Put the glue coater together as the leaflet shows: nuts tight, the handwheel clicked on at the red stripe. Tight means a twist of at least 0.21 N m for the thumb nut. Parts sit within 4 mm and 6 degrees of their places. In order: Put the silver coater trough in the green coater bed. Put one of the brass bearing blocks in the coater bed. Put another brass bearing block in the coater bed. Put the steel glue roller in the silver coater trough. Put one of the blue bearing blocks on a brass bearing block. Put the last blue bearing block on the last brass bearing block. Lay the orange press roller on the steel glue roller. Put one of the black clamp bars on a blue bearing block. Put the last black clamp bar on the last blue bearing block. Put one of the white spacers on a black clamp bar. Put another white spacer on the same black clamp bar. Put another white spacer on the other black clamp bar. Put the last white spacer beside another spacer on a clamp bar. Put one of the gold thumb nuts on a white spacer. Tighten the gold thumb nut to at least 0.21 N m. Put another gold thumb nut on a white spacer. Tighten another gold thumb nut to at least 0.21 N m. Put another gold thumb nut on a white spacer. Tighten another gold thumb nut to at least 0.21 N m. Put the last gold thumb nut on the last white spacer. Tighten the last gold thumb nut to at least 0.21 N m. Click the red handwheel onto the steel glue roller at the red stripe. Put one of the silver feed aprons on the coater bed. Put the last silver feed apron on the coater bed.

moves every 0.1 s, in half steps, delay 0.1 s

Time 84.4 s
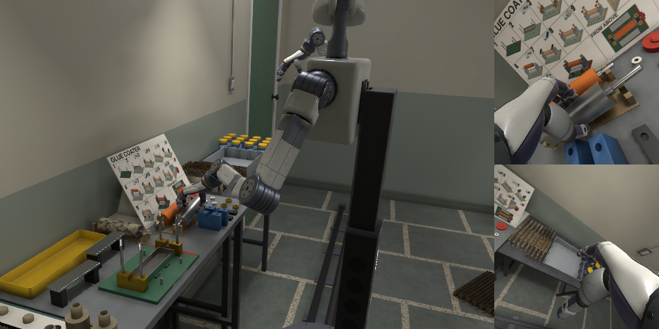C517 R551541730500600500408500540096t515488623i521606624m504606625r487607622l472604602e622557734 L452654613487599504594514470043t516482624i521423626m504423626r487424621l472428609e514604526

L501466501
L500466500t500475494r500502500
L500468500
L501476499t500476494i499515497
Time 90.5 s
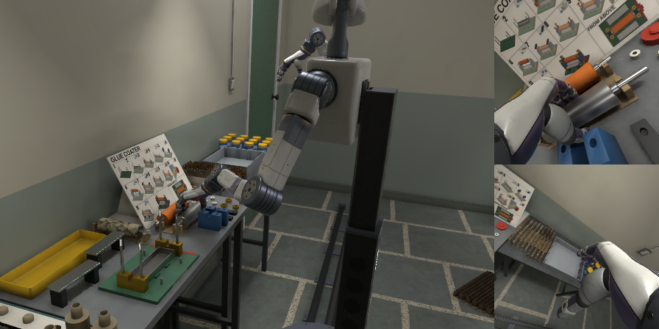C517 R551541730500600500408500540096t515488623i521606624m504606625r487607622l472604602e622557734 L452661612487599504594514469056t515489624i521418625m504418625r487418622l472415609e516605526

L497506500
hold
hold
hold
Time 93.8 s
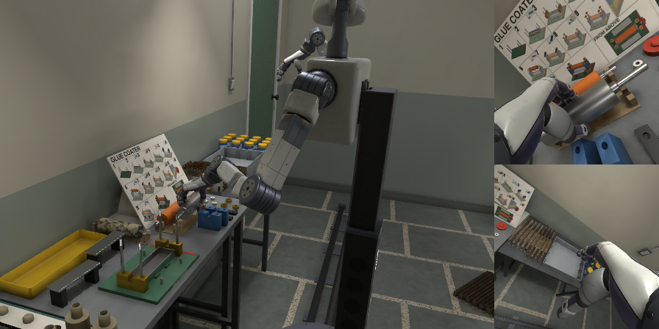C517 R551541730500600500408500540096t515488623i521606624m504606625r487607622l472604602e622557734 L452652612487599504594514469041t516482625i521426626m504426626r488425622l472427609e514604525

hold
hold
L501486499
L501476499e490492493
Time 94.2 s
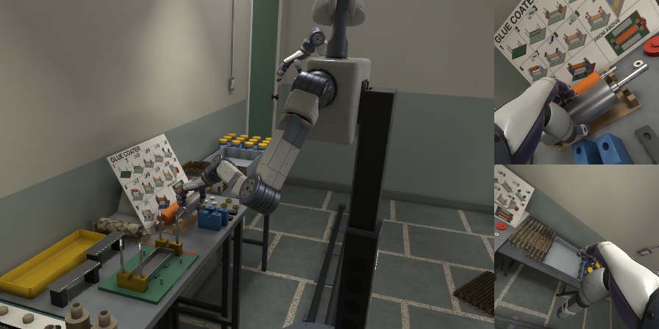C517 R551541730500600500408500540096t515488623i521606624m504606625r487607622l472604602e622557734 L452651612487599504594514469041t516482625i521426626m504426626r488425622l472427609e514603525

L501466499e487490493
L503460500t500465489l501502500e489492494
L503452500e489492494
L504446499e487490493
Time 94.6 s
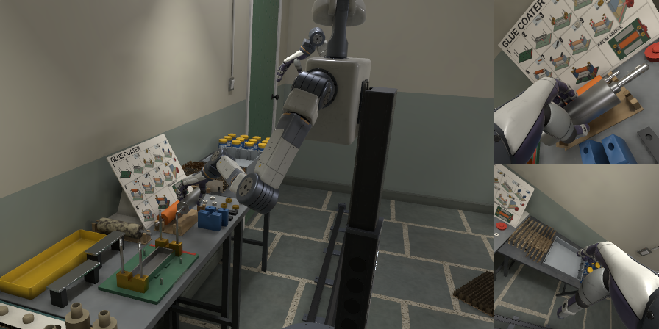C517 R551541730500600500408500540096t515488623i521606624m504606625r487607622l472604602e622557734 L453644611487599504594514469041t516482625i521426626m504426626r488425622l473427609e512602523

L504438496e486488491
L504432490e483486488
L504424484e479482484
L502420476499500499500e478476480
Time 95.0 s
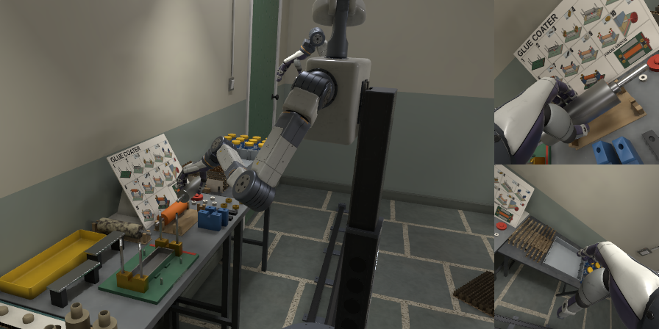C517 R551541730500600500408500540096t515488623i521606624m504606625r487607622l472604602e622557734 L453631609487599504594514469041t516482625i521426626m504426626r488426622l473427609e509599521

L498416466500502497500e478468471
L495422455499502496500e481462460
L491440439e488458448
L487458426e499452434
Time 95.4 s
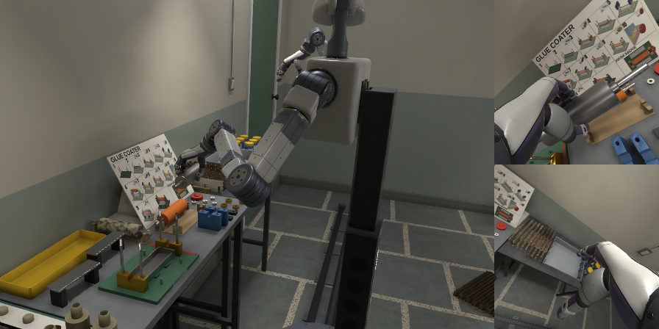C517 R551541730500600500408500540096t515488623i521606624m504606625r487607622l472604602e622557734 L452616600489599504594512468040t516482625i521426626m504426626r488426622l473427609e505591513

L483478419499502496500
L481488415
L480496413
L481496415499500499500
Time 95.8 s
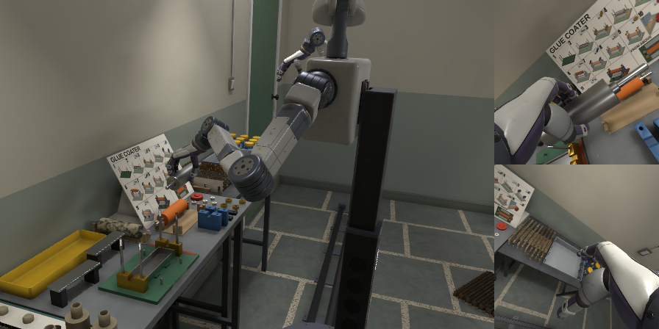C517 R551541730500600500408500540096t515488623i521606624m504606625r487607622l472604602e622557734 L448614582491600503594510467040t516482625i521426626m504426626r488426622l473427609e509579496

L485496416
L485496416500500497500
L484496415499500496500
L480496416e509384452
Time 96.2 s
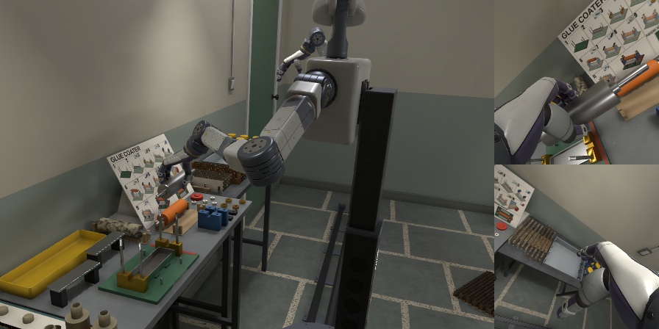C517 R551541730500600500408500540096t515488623i521606624m504606625r487607622l472604602e622557734 L444614565493600503594508467040t516482625i521426626m504426626r488426622l473427609e514561483

L481494418499500499500t499465488l500501500e499364465
L483492422e479334484
L485492425499502499500
L484494421499502499500
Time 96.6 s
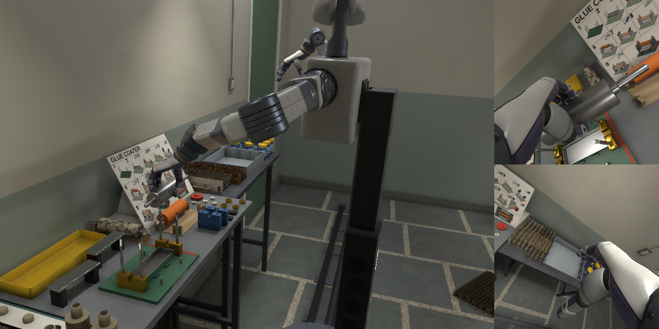C517 R551541730500600500408500540096t515488623i521606624m504606625r487607622l472604602e622557734 L440614547494600502594507466040t515482624i521426626m504426626r488425622l473427609e511529479

L484496418499502496500
L481494415
L483508416
L482526425499500499500
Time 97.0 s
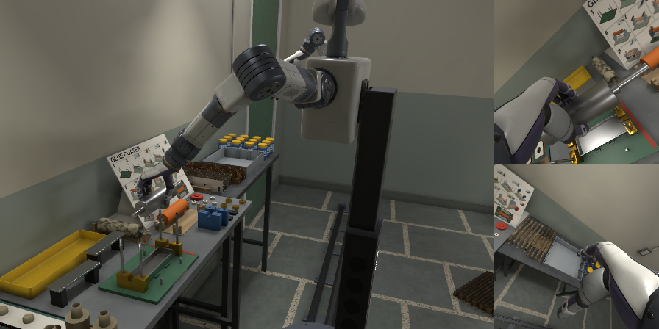C517 R551541730500600500408500540096t515488623i521606624m504606625r487607622l472604602e622557734 L436615530496600502594505465040t515482624i521426626m504426626r488425622l473427609e509513482

L489550446
L493566473
L499576493
L501572499
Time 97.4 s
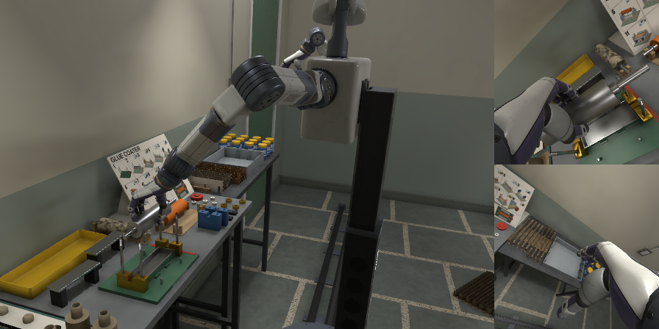C517 R551541730500600500408500540096t515488623i521606624m504606625r487607622l472604602e622557734 L435629523497600502594504465040t515482624i521426626m504426626r488425622l473426609e509525480

L503566497
L503560497
L501552501t501465489m500510497
L497544503
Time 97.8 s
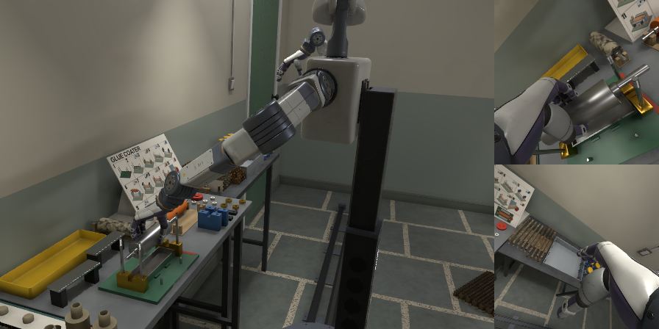C517 R551541730500600500408500540096t515488623i521606624m504606625r487607622l472604602e622557734 L435643522497600502594503466040t515482624i521426626m504426626r488425622l473426609e517548478

L497536503
L499530501
L501520501
L503512500
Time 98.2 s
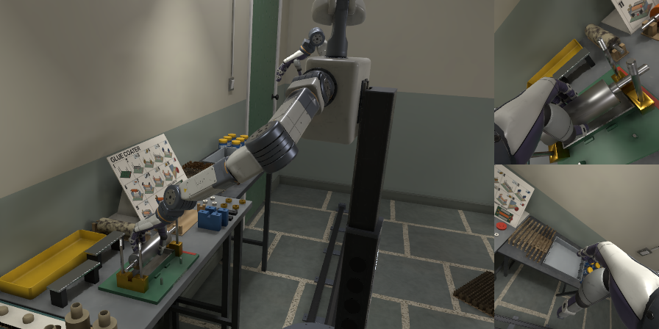C517 R551541730500600500408500540096t515488623i521606624m504606625r487607622l472604602e622557734 L435651522497600502594503465041t515482624i521426626m504426626r488425622l473426609e519557480

L501502501
hold
hold
hold
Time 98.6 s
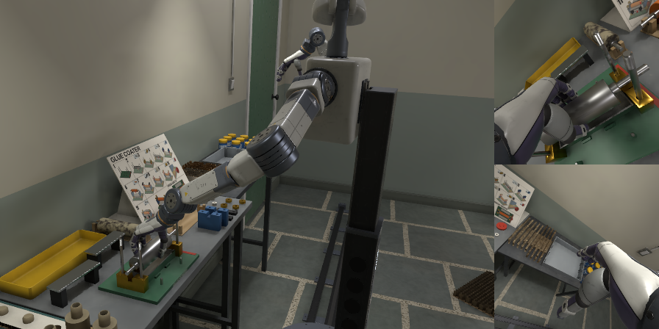C517 R551541730500600500408500540096t515488623i521606624m504606625r487607622l472604602e622557734 L435652522497600502594504465041t515482624i521426626m504426626r488425622l473426609e519558480

hold
hold
L501492499
Lt502465489r500504499l499501500
hold
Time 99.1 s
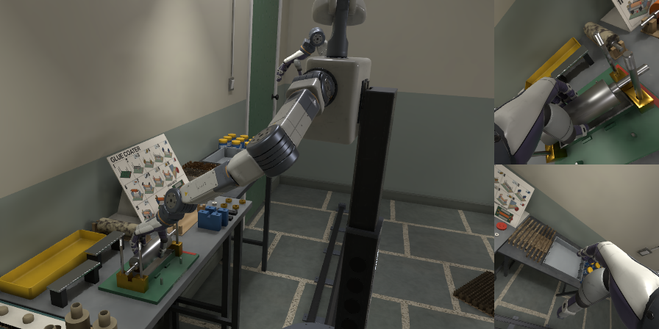C517 R551541730500600500408500540096t515488623i521606624m504606625r487607622l472604602e622557734 L435651522497600502594504465041t515482624i521426626m504426626r488425622l472426609e519557480

hold
L501496504
L501498507497498500500
L500498508496496501500
L501500507
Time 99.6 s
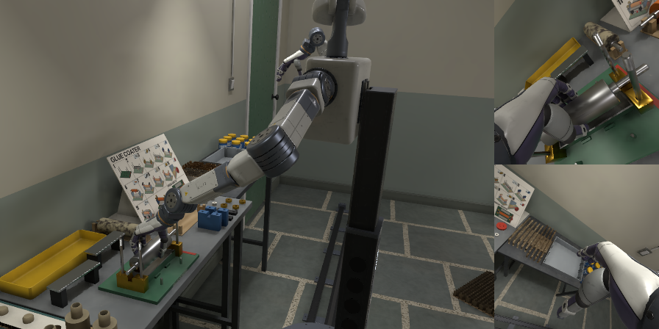C517 R551541730500600500408500540096t515488623i521606624m504606625r487607622l472604602e622557734 L435652523497600500594503466041t515482624i521426626m504426626r487425622l472426609e520560480

L501502504
L501504501
L500504500
L500504500t502465489l501502500
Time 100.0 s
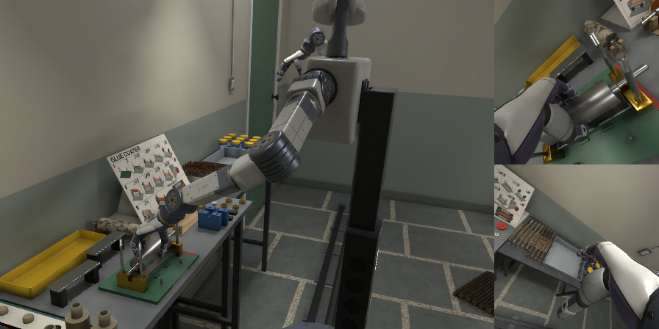C517 R551541730500600500408500540096t515488623i521606624m504606625r487607622l472604602e622557734 L435654523496600500594503467041t515482624i521426626m504426626r487425622l472426609e520562481

L500504500
L501504501
L501502501
L501502501
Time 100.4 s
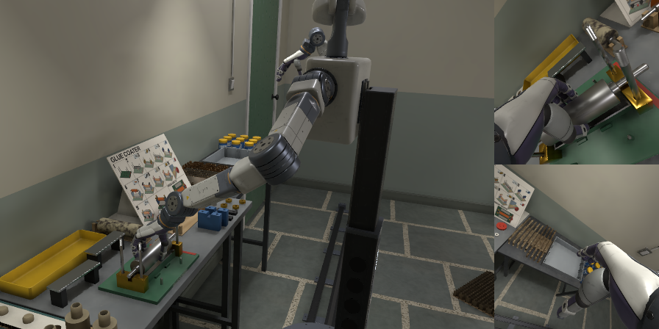C517 R551541730500600500408500540096t515488623i521606624m504606625r487607622l472604602e622557734 L435656523496600500594504467041t515482624i521426626m504426626r487425622l473427609e520564482

L501502501
L501502501
L501502501
L501502501
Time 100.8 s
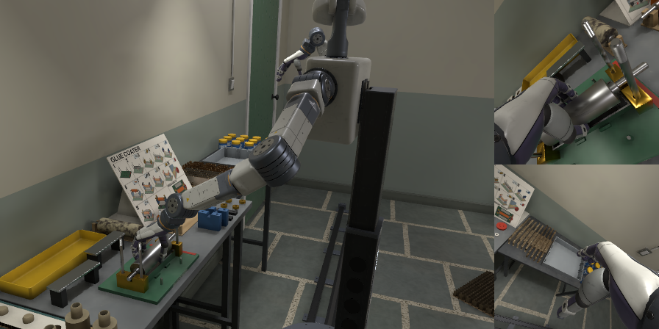C517 R551541730500600500408500540096t515488623i521606624m504606625r487607622l472604602e622557734 L435657523496600500594504467040t515482624i521426626m504426626r487425622l473427610e520565482

L501502501
L501504501
L501506501
L501494501
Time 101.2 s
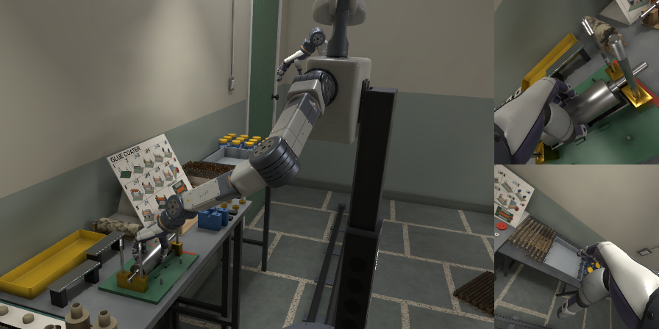C517 R551541730500600500408500540096t515488623i521606624m504606625r487607622l472604602e622557734 L435657523496600500594504467040t515482624i521426625m504426626r487425622l473427610e520566482

hold
hold
hold
hold
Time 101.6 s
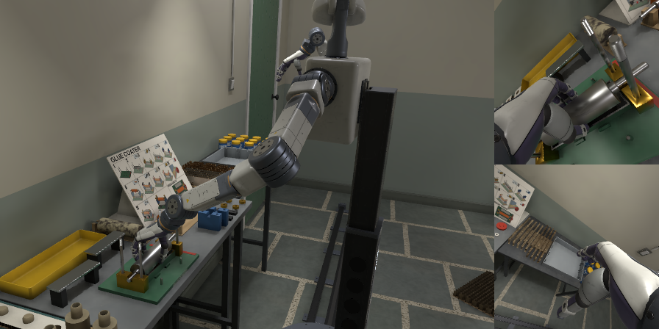C517 R551541730500600500408500540096t515488623i521606624m504606625r487607622l472604602e622557734 L435657523496600500594503467040t515482624i521426625m504426626r487425622l473427609e520565482

hold
L500496500
L500494497
L500494497497500500500
L500494500496500501500
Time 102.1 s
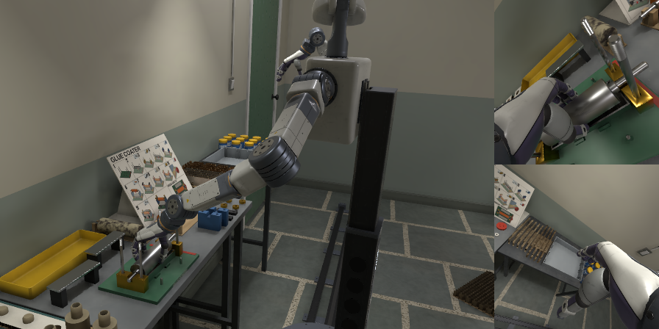C517 R551541730500600500408500540096t515488623i521606624m504606625r487607622l472604602e622557734 L435657523496600500594503467040t515482624i521426625m504426626r487425621l473427609e520565482

L500496503494500503500
L501498501494500503500r500504500l499501500
hold
L500500500
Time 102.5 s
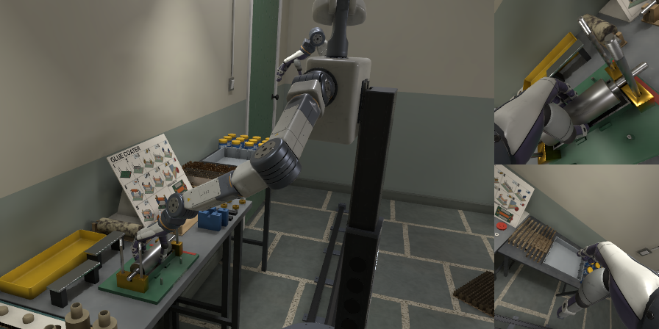C517 R551541730500600500408500540096t515488623i521606624m504606625r487607622l472604602e622557734 L435657523495600496594504467041t515482624i521426625m504426626r487425622l472427610e522567483

hold
hold
L500496500
hold
hold
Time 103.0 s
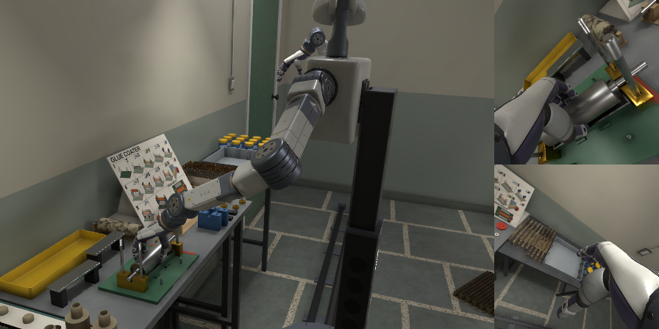C517 R551541730500600500408500540096t515488623i521606624m504606625r487607622l472604602e622557734 L435657523495600496594504467041t515482624i521426625m504426626r487425622l472427610e522567483

hold
L501494501m501509497r500505499l500502499
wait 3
Lt501467491i499517496m501509498l500502500
L500502500t500483497i500508499m500504499r500502500l500501500
L500504500t500501500i500499500m500499500r500499500l500499500
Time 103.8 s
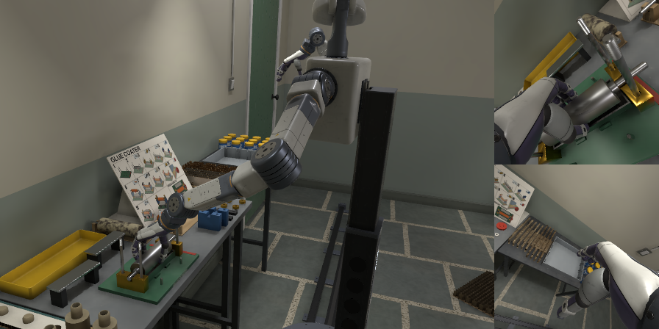C517 R551541730500600500408500540096t515488623i521606624m504606625r487607622l472604602e622557734 L435657523495600496594504467041t515482625i521426625m505426626r487426622l472428609e522567483

Lt500502500i500497500m500497500r500497500l500497500
L501504499t500504500i500495500m500496500r500495500l500495500
Lt500510500i500490500m500489500r500490500l500486500
Lt500510499i500489499m500487499l500487500
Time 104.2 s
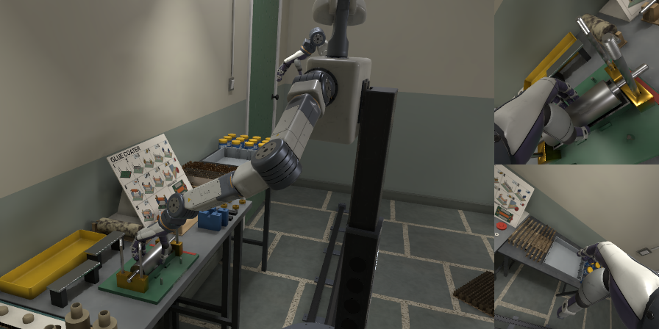C517 R551541730500600500408500540096t515488623i521606624m504606625r487607622l472604602e622557734 L435658523495600496594504467053t515488625i521420626m504420626r487420622l472421609e521567483

Lt500509499i500494499m500494499
Lt500501500i500499500
Lt500498500
Lt500497500
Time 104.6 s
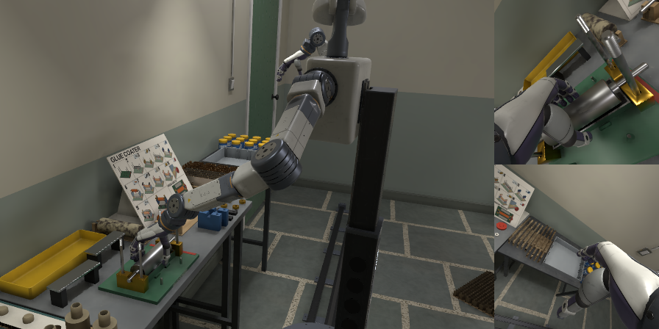C517 R551541730500600500408500540096t515488623i521606624m504606625r487607622l472604602e622557734 L435658523495600496594504467066t515494624i521414625m504414625r487414622l472412609e522567483

Lt500498500i500501500
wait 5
L499502501
hold
hold
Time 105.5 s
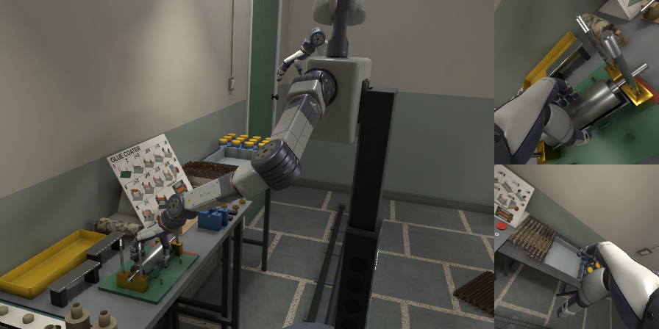C517 R551541730500600500408500540096t515488623i521606624m504606625r487607622l472604602e622557734 L435658523495600496594503467063t515492624i521415625m504414625r487414622l472412609e521568483

L501498499t500501500i500499500m500499500r501499500l500499500
L500488500t500513500i500487500m500488500r501487500l500489497
L500478500t500518500i500482500m500481501r500480500l500484493
L499468501t500516498r500483499l500487494
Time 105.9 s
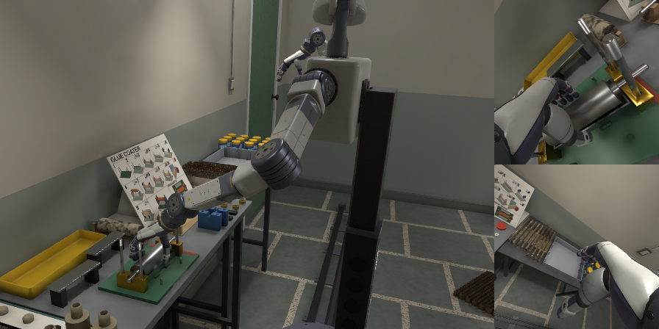C517 R551541730500600500408500540096t515488623i521606624m504606625r487607622l472604602e622557734 L435656523495600496594503467086t515504624i521402626m504403625r488402623l472402605e521566482

L500462500t500509499i500493499m500491500r500491499
L500452500i500497499
L501446499
L501436499
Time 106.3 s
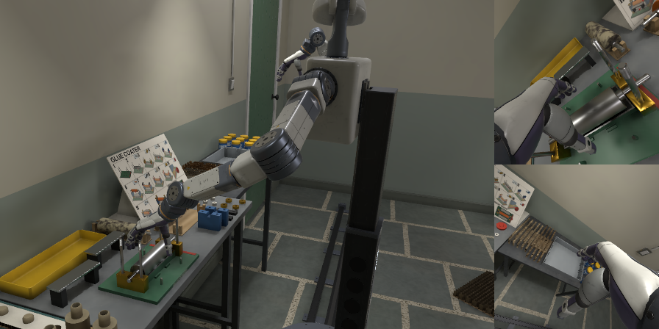C517 R551541730500600500408500540096t515488623i521606624m504606625r487607622l472604602e622557734 L435646523495600496594504467096t515512623i521394624m504394626r488393622l472395602e520557479

L500432497
L500442500e473412493
L500456503e482436496
L501464504e503474494
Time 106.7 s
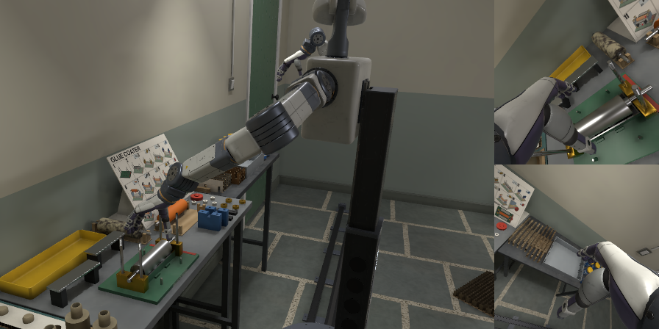C517 R551541730500600500408500540096t515488623i521606624m504606625r487607622l472604602e622557734 L435634523495600496594504467096t515513623i521394624m504394626r488393622l472395602e517541477

L501464504
L504456507
L512442527e541534491
L525438551497500500500e537542495
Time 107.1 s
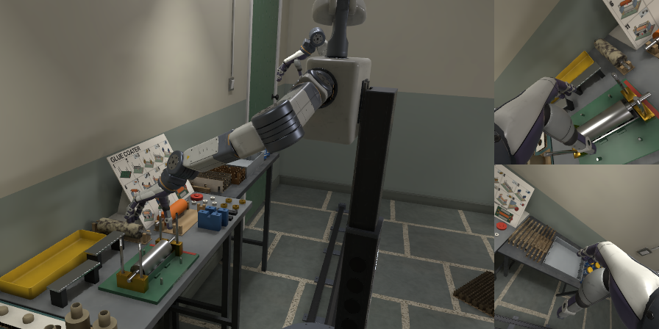C517 R551541730500600500408500540096t515488623i521606624m504606625r487607622l472604602e622557734 L436625526495600496594503467096t515513623i521394624m504394626r488393622l472395602e523544475

L536452574
L539476580497500500500
L532494567497500500500
L522500551
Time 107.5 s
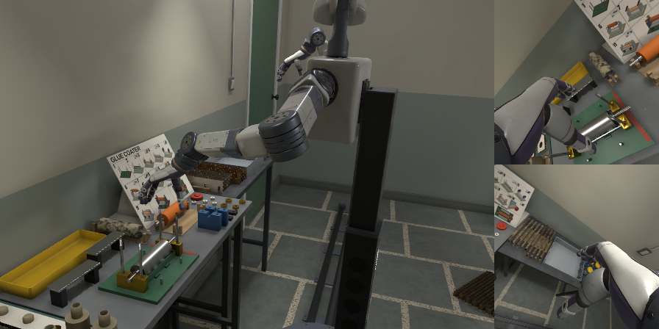C517 R551541731500600500408500540096t515488623i521606624m504606625r487607622l472604602e622557734 L444618541494600494594503467096t515513623i521394624m504394626r488393622l472395602e522547476

L518504544499500499500
L517504540
L522500548497498500500
L535500573
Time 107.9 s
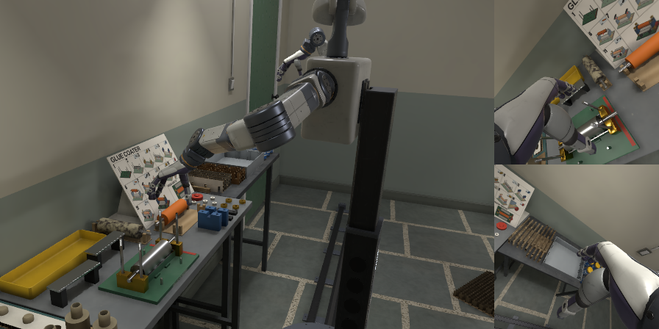C517 R551541730500600500408500540096t515488623i521606624m504606625r487607622l472604602e622557734 L448618550495600492595502468096t515513623i521394624m504394626r488393622l472395602e516546478

L541500594497500500500
L546500598
L544500600496502501500
L541500599494500500500
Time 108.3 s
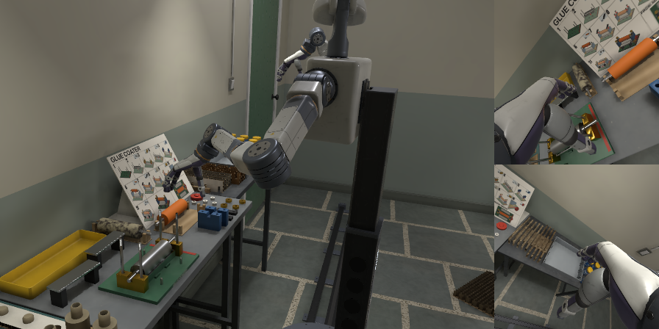C517 R551541730500600500408500540096t515488623i521606624m504606625r487607622l472604602e622557734 L457618569494599490595502467096t515513623i521394624m504394626r488393622l472395602e515573489

L541498599
L546500598497500500500
L547508594496500501500
L544518591494500500500
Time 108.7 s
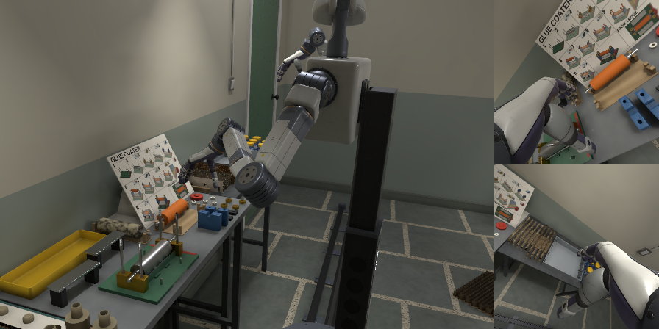C517 R551541730500600500408500540096t515488623i521606624m504606625r487607622l472604602e622557734 L466619590494599487595502468096t515513623i521394624m504394626r488393622l472395602e511593510

L533538571
L519566543497500500500e514528534
L508582514497500500500e521514504
L503582500e523508495
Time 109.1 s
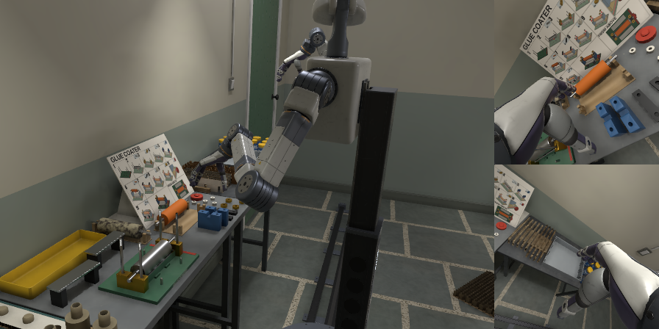C517 R551541731500600500408500540096t515488623i521606624m504606625r487607622l472604602e622557734 L471631600494599484595500468096t515513623i521394624m504394626r488393622l472395602e513600520

L501576499e521508493
L500568500500500500500
L501558501
L500548503
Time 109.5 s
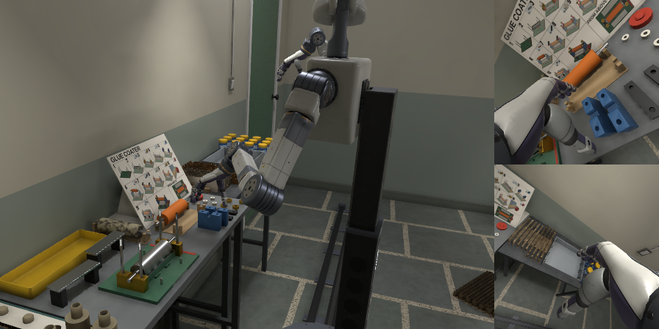C517 R551541730500600500408500540096t515488623i521606624m504606625r487607622l472604602e622557734 L471645600495598483595500468096t515513623i521394624m504394626r488393622l472395602e517602519

L501540501
L500534500
L500528500
L501520501
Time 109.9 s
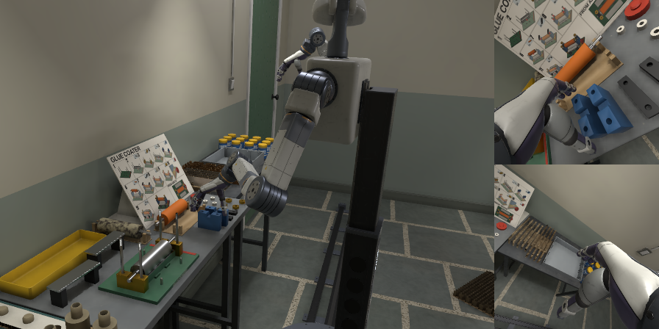C517 R551541730500600500408500540096t515488623i521606624m504606625r487607622l472604602e622557734 L471653600495598484595500468096t515513623i521394624m504394626r488393622l472395602e519603520

L501512501
hold
hold
hold
Lt500490502i500512502m500512500r500512500l500509505
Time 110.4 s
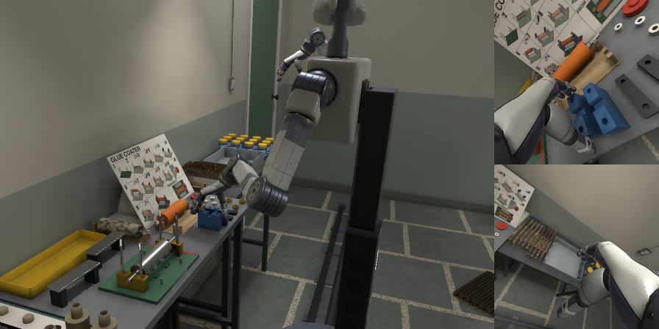C517 R551541730500600500408500540096t515488623i521606624m504606625r487607622l472604602e622557734 L471654601494599484595500468096t515513623i521394624m504394626r488393622l472395602e519603520

L500500497
Lt500491501i500512500m500511500r500511500
Lt500499500i500496499l500503502
Lt500487502i500503501m500502500l500502501
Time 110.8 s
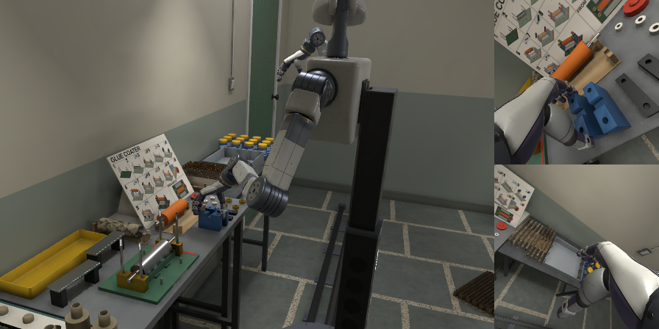C517 R551541730500600500408500540096t515488623i521606624m504606625r487607622l472604602e622557734 L471654600494599484595500468086t515506624i521405625m504405626r488406622l472405607e519603519

Lt501472502i499510502m500505500r500501500
Lt501461500i499519502m500509500
Lt501465499m500512499
Li500520501m500513499r500501500l500501500
hold
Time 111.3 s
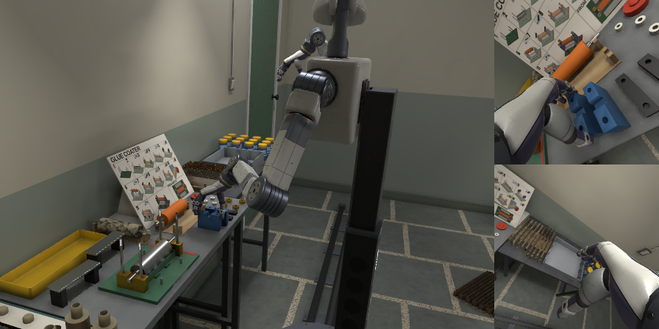C517 R551541730500600500408500540096t515488623i521606624m504606625r487607622l472604602e622557734 L471654600495599484595500468082t515500625i521403626m504403625r488407622l472406607e519603519

hold
hold
L500492500
L500480500
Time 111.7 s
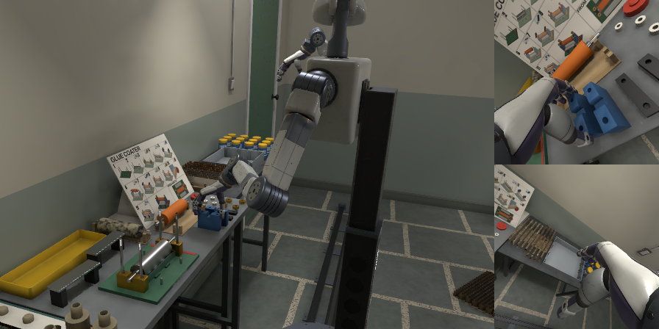C517 R551541730500600500408500540096t515488623i521606624m504606625r487607622l472604602e622557734 L471654600495599484595500468082t515500625i521403626m504403625r488408622l472407607e519603519

L500468500
L501458499
L496446493e483486491
L489438486e478480486
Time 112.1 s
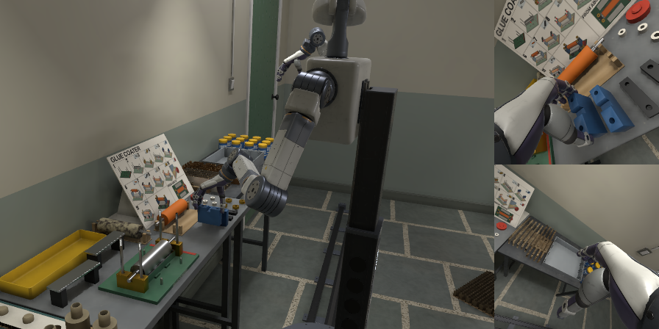C517 R551541730500600500408500540096t515488623i521606624m504606625r487607622l472604602e622557734 L471646600494599484595500468082t515500625i521403626m504403625r488408622l472407607e517602518

L478434474e475474477
L474434464e476470470
L467428452e475462460
L464426443e476454453
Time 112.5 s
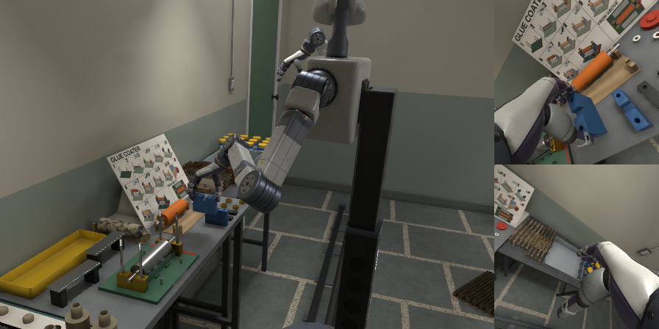C517 R551541730500600500408500540096t515488623i521606624m504606625r487607622l472604602e622557734 L466631593494599484595500468082t515500625i521403626m504403625r488408622l472407607e512595512

L461424440e477448450
L458424440e479442450
L460430436e485438447
L461436429500498500500e494430439
